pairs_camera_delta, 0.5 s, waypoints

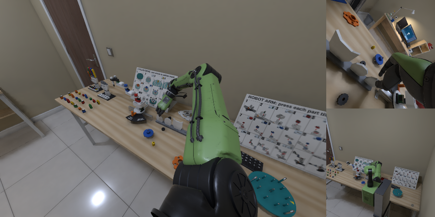R -13 37 752, -29 63 72, -53 52 -67, 7, tips 15 31 124, 15 62 126, 6 43 74, -10 40 66. Base. Head -55 38. Camera 582, 0 -79 -61

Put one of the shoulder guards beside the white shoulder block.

position x=+0 y=+14 z=+11 rotation rx=-0.3 ry=+0.5 rz=+0.5 grip=-1 thumb thumb_x=+0 thumb_y=+0 thumb_z=+0 index index_x=+0 index_y=+0 index_z=+0 middle middle_x=+0 middle_y=+0 middle_z=+0 ring ring_x=+0 ring_y=+0 ring_z=+0 | head pan=+0.1 tilt=+0.0
